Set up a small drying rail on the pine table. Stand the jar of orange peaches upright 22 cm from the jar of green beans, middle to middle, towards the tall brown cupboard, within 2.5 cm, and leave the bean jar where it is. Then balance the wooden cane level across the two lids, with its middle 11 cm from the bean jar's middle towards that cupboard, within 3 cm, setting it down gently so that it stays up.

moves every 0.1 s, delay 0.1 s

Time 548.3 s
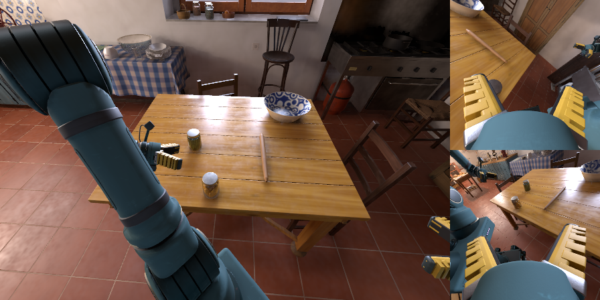C546 R609600279433536565573514567087e599528199 L465608347593532516529461412087e449521304

hold
L500505499501498500500
L501512498503496500500
L502522497506492500500
L503530496509489500500
L504536496510487501500
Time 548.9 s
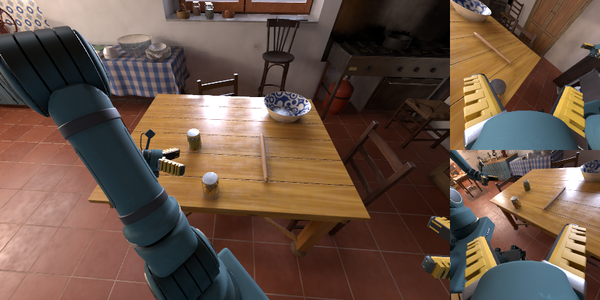C546 R609600279433536565573514567087e599528199 L466615346591530527536467413087e447523306

L504537496510487501500
L504539496510487501500
L504538497511487501500
L506538498511486501500
L507538500510486501500e467549518
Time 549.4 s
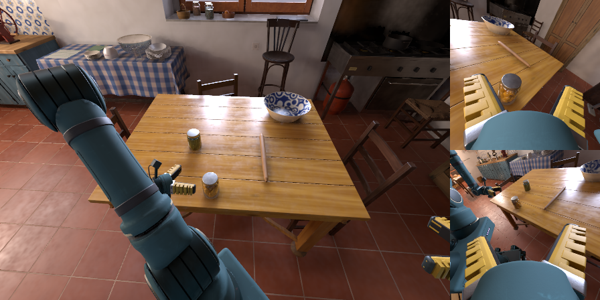C546 R609600279433536565573514567087e599528199 L468636344581523554558485420087e434538316

L507536502510487501500
L508534504510488501500
L508528506508489501500
L507519507506492500500
L505510505504495500500
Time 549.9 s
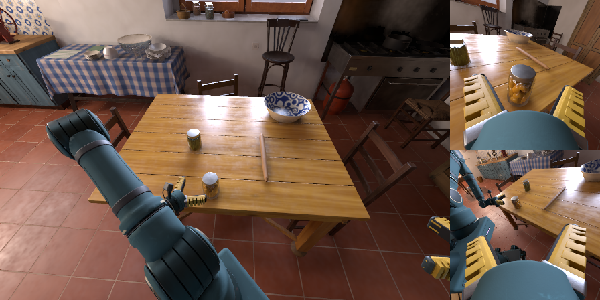C546 R609600279433536565573514567087e599528199 L473654346566512574575498434087e419566325

hold
hold
L500501501
L504506505
L510512510
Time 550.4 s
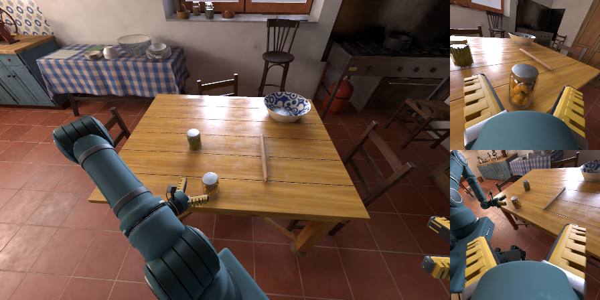C546 R609600279433536565573514567087e599528199 L474656348564510576577500436087e418572327

L516517517
L518519521
L517515519
L514510515
L510505511
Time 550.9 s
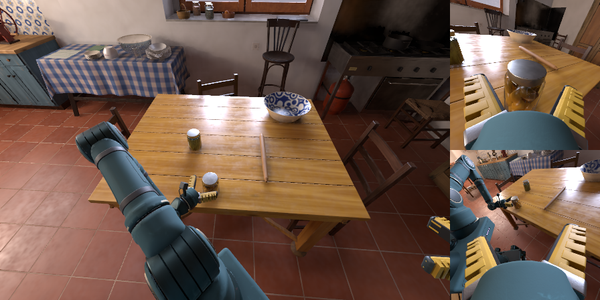C546 R609600279433536565573514567087e599528199 L482665357564510576577500436087e421581333

L507502509
L504501505
hold
hold
L499500500500500500460
L500500500500500500460
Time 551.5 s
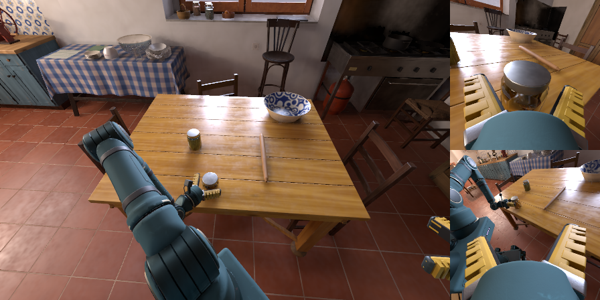C546 R609600279433536565573514567087e599528199 L485666360564510576577500436087e423583336

L500500500500500500460
hold
hold
L500500500500500500460
L500500500500500500490
L500500500500500500490
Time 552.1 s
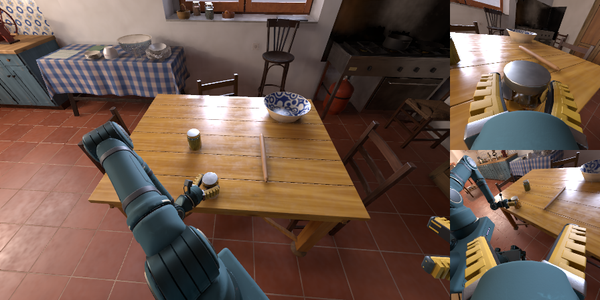C546 R609600279433536565573514567087e599528199 L485666360564510576577500436066e423583336

L500499500500500500490
L500493500
L500487500
L500484500
L500486499
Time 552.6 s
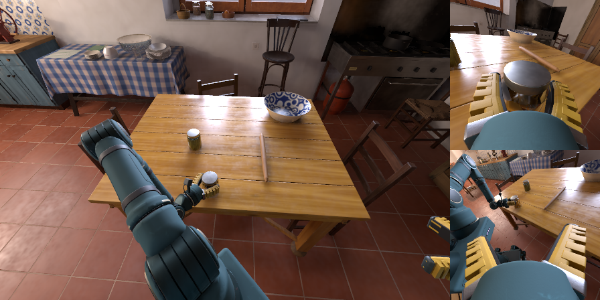C546 R609600279433536565573514567087e599528199 L485663360564511576577500436066e424580335

L500491500
hold
hold
hold
L503499507
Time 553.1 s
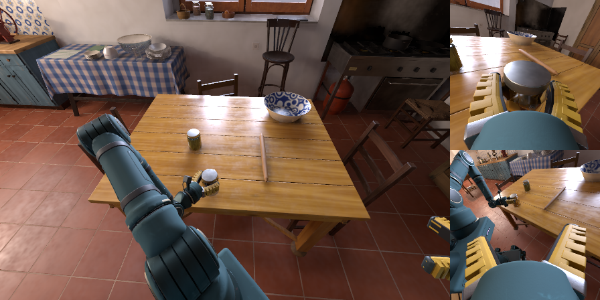C546 R609600279433536565573514567087e599528199 L485660360564510576577500436066e424576335

L506499516
L510499526
L512499533e510498507
L515499539
L515499541500500500500
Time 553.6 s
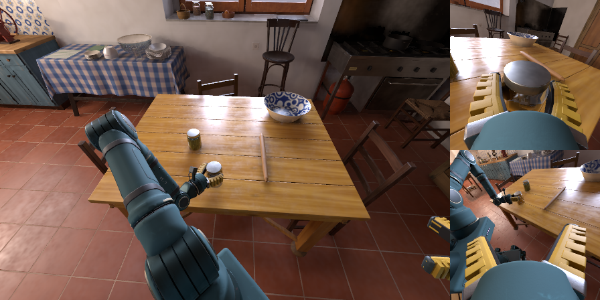C546 R609600279433536565573514567087e599528199 L490660373564510576577500436066e428575338

L516498542
L516498542
L516498543500500500500
L515499542
L515499542
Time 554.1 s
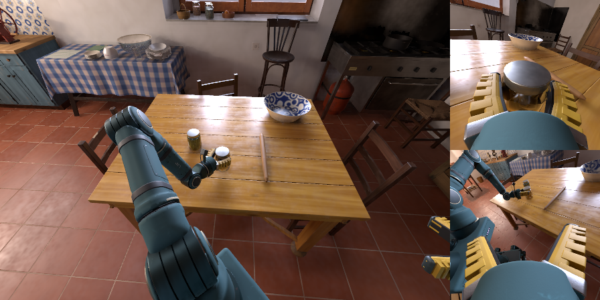C546 R609600279433536565573514567087e599528199 L499660396565510576576500435066e437576344

L516499542500500500500
L516499542
L516499543
L515501540
L513504537e513517508
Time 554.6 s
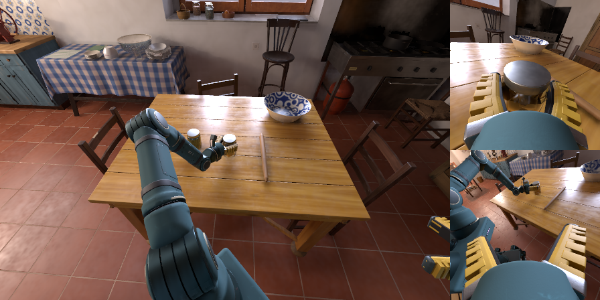C546 R609600279433536565573514567087e599528199 L508660420565510575576500435066e446582350

L510508529e510521507
L507510519
L504510512
L501508506
L500504502
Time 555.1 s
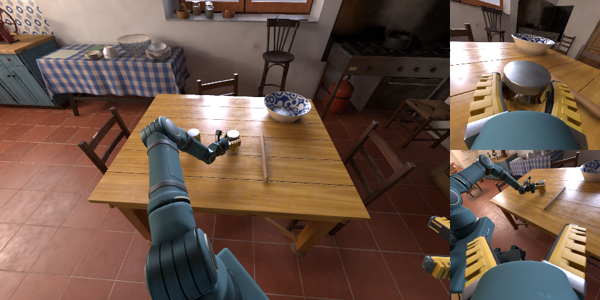C546 R609600279433536565573514567087e599528198 L512665432565510576576500435066e452592353

hold
hold
hold
L500501500499500500520
hold
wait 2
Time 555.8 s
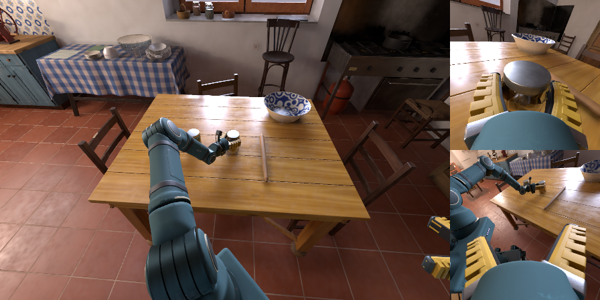C546 R609600279433536565573514567087e599528199 L512665433565510576576500435066e453593354

hold
hold
L497499497
L492498491
L486495484
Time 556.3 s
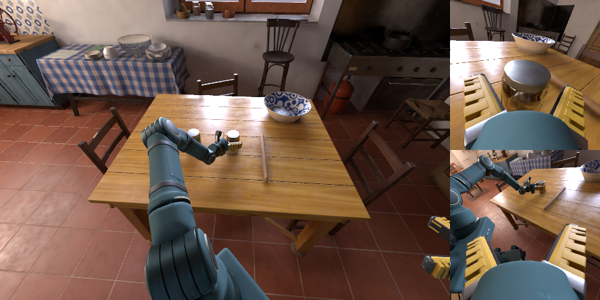C546 R609600279433536565573514567087e599528199 L511665432565511576576500435087e452593353

L482490478
L479484476
L480480477
L485481483
L490485488
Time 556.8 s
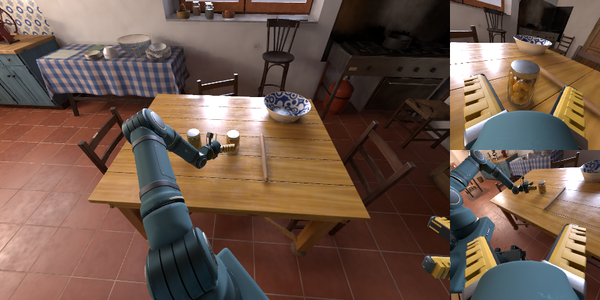C546 R609600279433535565573514567087e599528199 L501658420564511576576500435087e444582349

L495490494
L498495498
hold
hold
hold
L505498498497500503500
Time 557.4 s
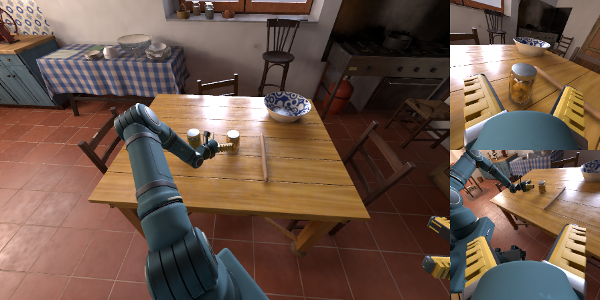C546 R609600279433536565573514567087e599528199 L499654417565511576576500435087e442576347

L510496495494500506500
L515493493491500508500
L519493491488499510500
L524493491487499512500
L526494491486498513500
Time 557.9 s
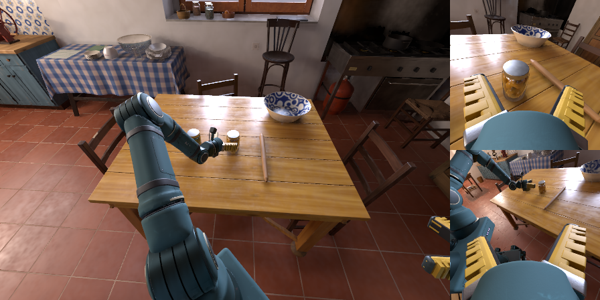C546 R609600279433536565573514567087e599528199 L505652415562528574577500436087e447566345

L526497492486497512500
L528498493486496512500
L529501495486495512500e547476498
L530502496487494511500e558478497
L525503497490494509500e561482494
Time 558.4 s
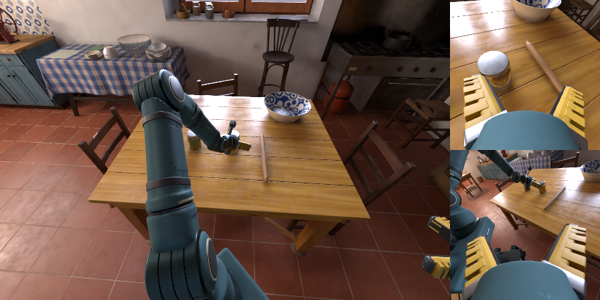C546 R609600279433536565573514567087e599528199 L520651410548559565580501440087e467551344

L519503499492495507500e558486492
L516502500493495507500e555491491
L518503501493494507500e554495489
L524507501491492508500e561501487
L528509502490489508500e562507485
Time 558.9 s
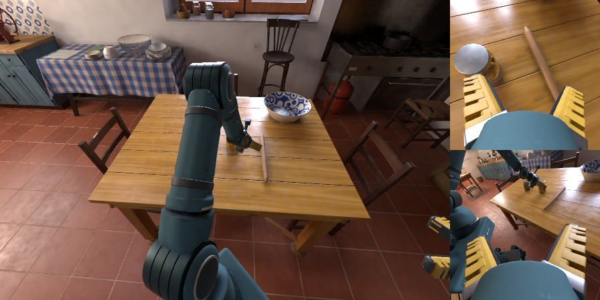C546 R609600279433536565573514567087e599528199 L532653409532575558585503448087e497545340

L529509502491488508500
L530511503491486508500
L529512503492485507500
L528513504493485506500
L526513504494484506500
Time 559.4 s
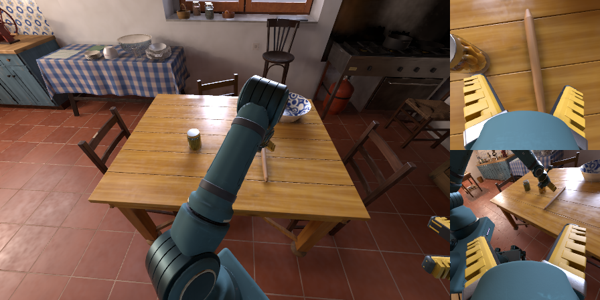C546 R609600279433536565573514567087e599528199 L547658411509587548595508469087e525552334

L522512504495485505500e520526501
L518509503497488503500e512521503
L511506502499492502500e508514501
L505503501
hold
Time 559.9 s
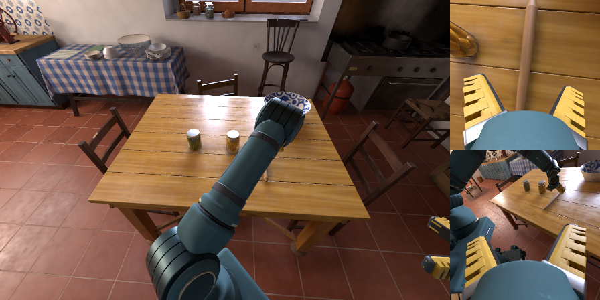C546 R609600279433536565573514567087e599528199 L558663412491591541599514492087e535565334

hold
L499509503499499500488
L498518506498499500465e493516512
L497528509497499500500e488525519
L497531512497499500463e485530520
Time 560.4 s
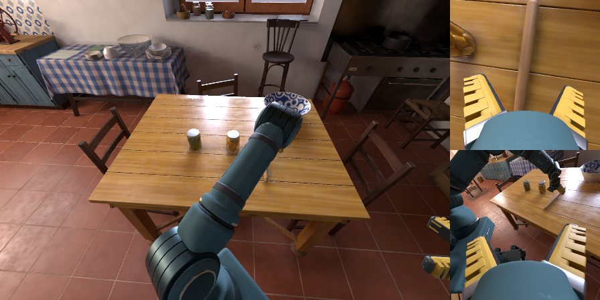C545 R609600279433536565573514567087e599528199 L558667414490591540599514493087e534569337

L497528511e487529517
L498521508499500499500e491522512
L499515506e493516508
L498511504e495511505
L499506502e497506503
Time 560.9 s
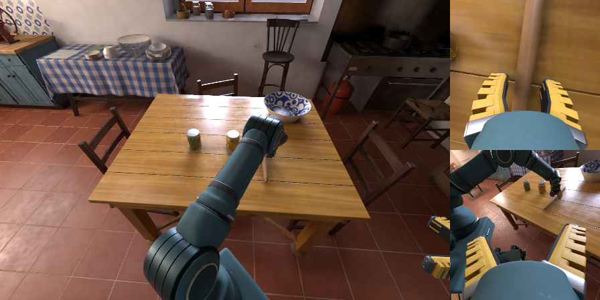C546 R609600279433536565573514567087e599528199 L557681419490593536599514493051e528583345

hold
hold
L500500500500500500460
L500500500500500500460
L500500500500500500460
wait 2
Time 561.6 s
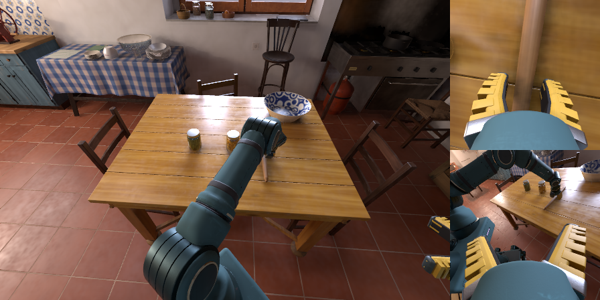C546 R609600279433536565573514567087e599528199 L557682419490593537599514493051e527584345

L500500500500500500460
L500501500500500500490
L500502500500500500490
L500501500500500500490
L500492500500500500490
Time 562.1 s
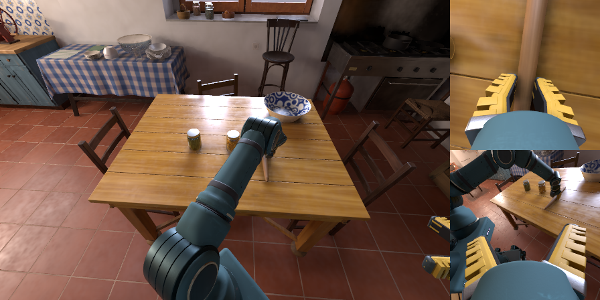C546 R609600279433536565573514567087e599528199 L557681419490592537599513493025e527584345

L500482500500500500491e492486502
L500476501500500500490e488483503
L499479500500500501490e490486502
L500487500500500500490
hold
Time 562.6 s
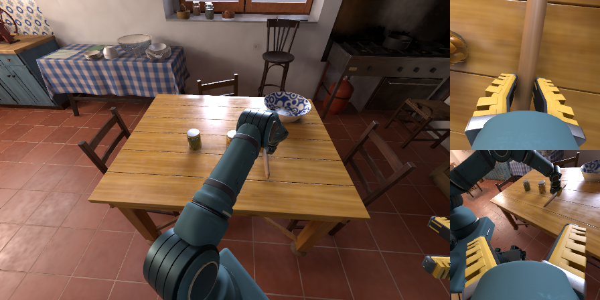C546 R609600279433536565573514567087e599528199 L557673419490592537599514493025e524577346

L500500500500500500490
L500500500500500500491
L500500500500500500491
hold
hold
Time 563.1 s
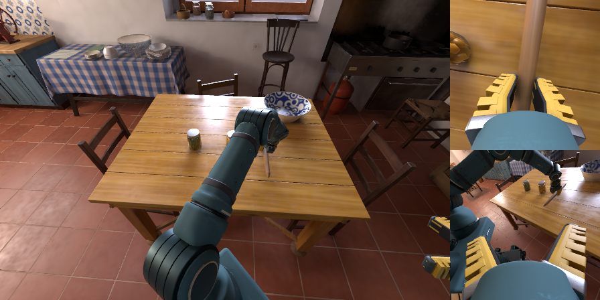C546 R609600279433536565573514567087e599528199 L557672419490593537599514493024e523576346

hold
hold
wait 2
L496495501500503501500
L491490502500507501500
L486485503500512501500
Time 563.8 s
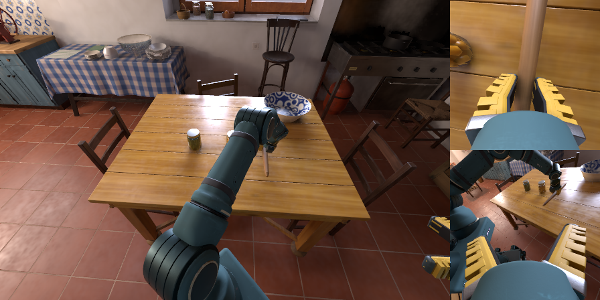C546 R609600279433536565573514567087e599528199 L555671420490592537598515489024e522576346

L482482503500515502500
L480480504501517502500
L480481504501517502500
L479480504500517502500
L480480504500517502500
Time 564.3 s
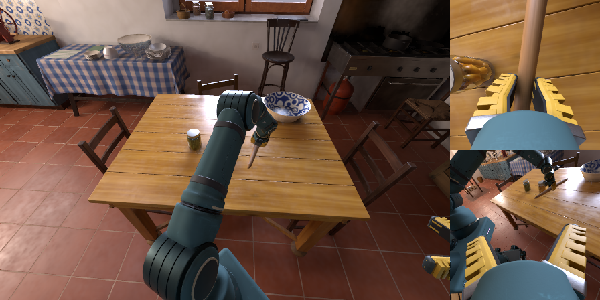C546 R609600279433535565573514567087e599528199 L545661422499592540590518461024e511564347

L479480505501517502500
L479482505501517501500
L477482505501517501500
L477484504501517501500
L476485504502517502500
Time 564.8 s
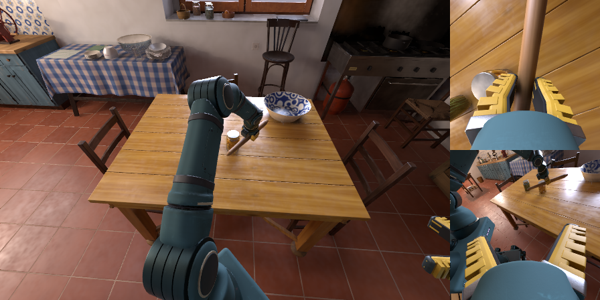C546 R609600279433536565573514567087e599528199 L533651424509591540572522434024e494556348

L475486505502517502500
L474487506501518501500
L473489506501518501500
L473491506502517501500
L473494505502517501500
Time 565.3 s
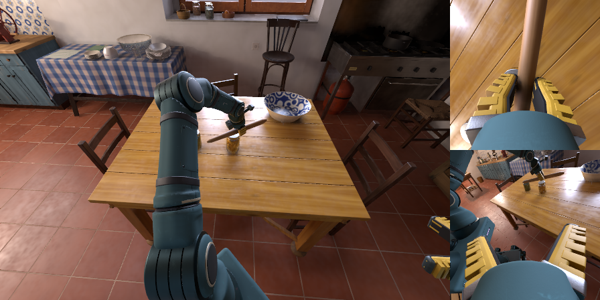C546 R609600279433536565573514567087e599528199 L519644427520590538545526415024e475555347

L472496505502517500500
L471498506502518500500
L471500506502518500500
L472501506502517500500
L471503506502517500500
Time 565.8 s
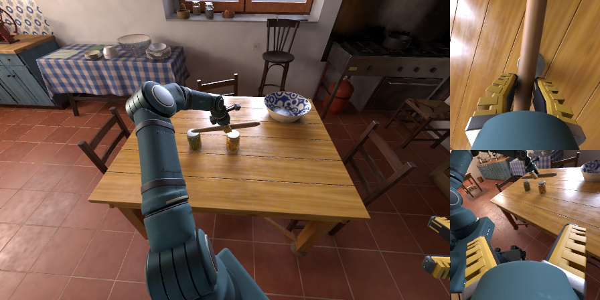C546 R609600279433536565573514567087e599528199 L504642430531589533514530406024e456561346

L468505507502517500500
L469513506502512500500
L474520505501505500500
L485518503
L493513501
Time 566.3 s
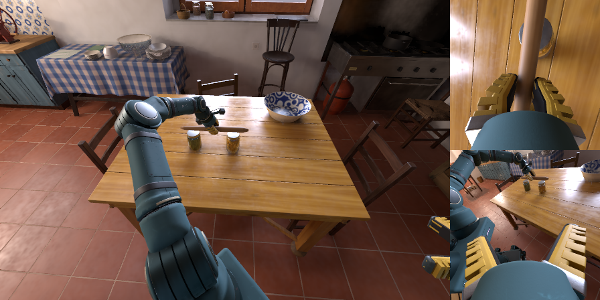C546 R609600279433536565573514567087e599528199 L488649433538588528495532406024e443573346

L497509500
L499507500
L500504500500501500500
L500501500
hold
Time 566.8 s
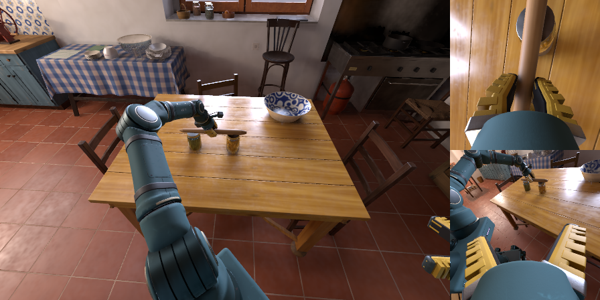C546 R609600279433536565573514567087e599528199 L487652434538588528494533406024e442577347

hold
L500501500500500501538
hold
hold
hold
hold
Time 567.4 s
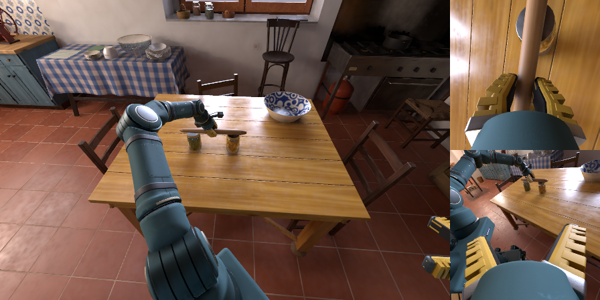C546 R609600279433536565573514567087e599528199 L487653434537588528494532406030e442577347

hold
L500500500
hold
L498496499
L495488496
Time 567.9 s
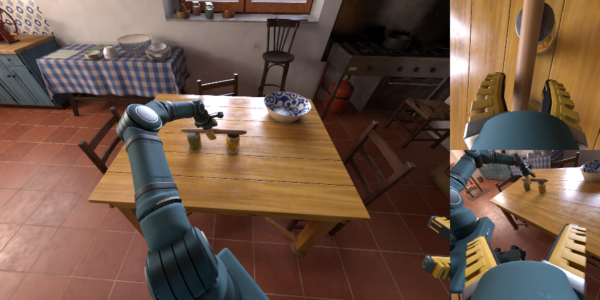C546 R609600279433536565573514567087e599528199 L487653434537588528494532406057e442577347

L491477493500500500509
L487467491
L485462489500500499523
L484459488e484478481
L486463489500500500526e485484483
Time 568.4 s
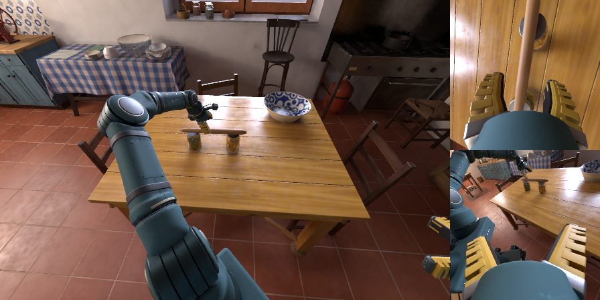C546 R609600279433536565573514567087e599528199 L481637429538588528494533406069e437567341

L490471492
L495483496
L498493499
hold
hold
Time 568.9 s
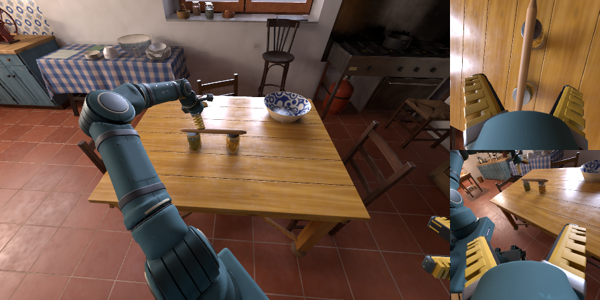C546 R609600279433536565573514567087e599528199 L477626426538588528494533406087e433560335

hold
hold
hold
hold
hold
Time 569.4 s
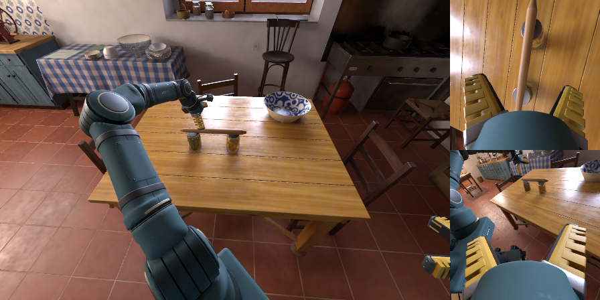C546 R609600279433536565573514567087e599528199 L477626426538588528494533406087e433560335

hold
hold
hold
hold
hold
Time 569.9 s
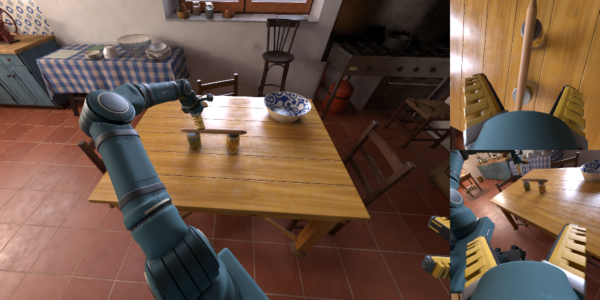C546 R609600279433536565573514567087e599528199 L477626426538588528494533406087e433560335

done
